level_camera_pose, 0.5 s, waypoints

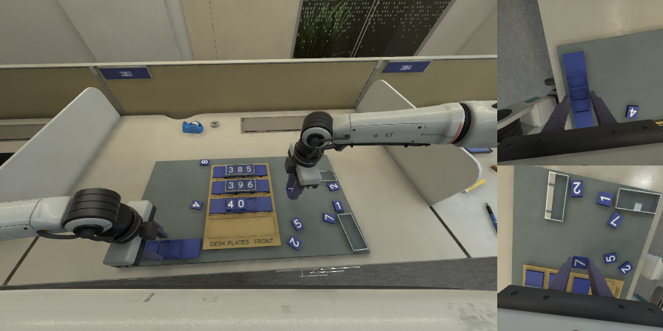R 147 492 278, 0 100 0, 8 0 -100, 37. L -255 520 109, 0 100 0, -5 0 100, 50. Base. Head 0 52. Camera 572, 0 79 61, 100 0 0
R537623319500600500508500400037 L436630277500600500495500600050 B500500500 E500500

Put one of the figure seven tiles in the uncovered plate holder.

R507625314500600500506500400033
